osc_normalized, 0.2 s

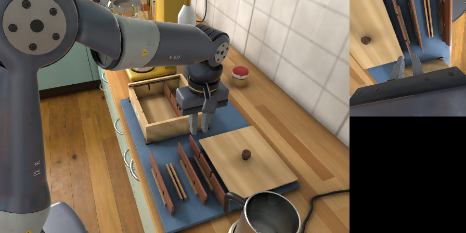R 503 81 1034, 0 0 -100, -98 22 0, 20. Camera 184 -292 1499, 41 63 -66, 84 -54 1

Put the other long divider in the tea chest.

[-0.062, -0.230, -0.056, 0.000, 0.000, 0.000, 0.64]
